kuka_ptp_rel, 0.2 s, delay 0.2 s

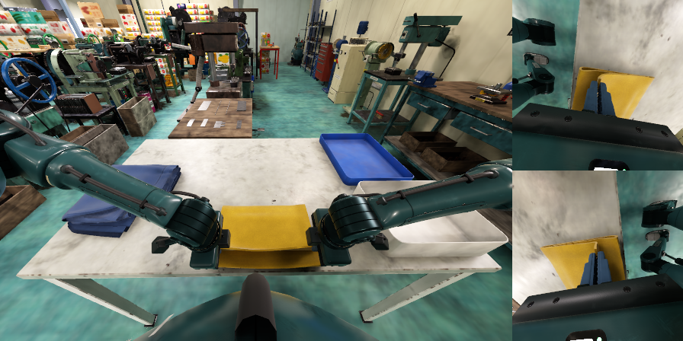R joints 99 46 -119 139 61 -73 8, 332 -159 62, 26 0 -97, -97 0 -26, 3. L joints 100 31 -118 136 64 -72 20, 326 102 63, 26 0 -97, 97 1 26, 4. Torso joints 366. Base. Head 0 40. Camera 114 0 504, 77 0 -64, 0 -100 0

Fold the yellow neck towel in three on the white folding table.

R: PTP_REL {A1 -2.14, A2 -0.30, A3 -1.37, A4 1.06, A5 -4.86, A6 -0.85, A7 2.63}
R: GRIP(5.1)
L: PTP_REL {A1 -1.71, A2 -0.73, A3 -1.39, A4 1.33, A5 -4.25, A6 -1.40, A7 3.16}
L: GRIP(5.9)
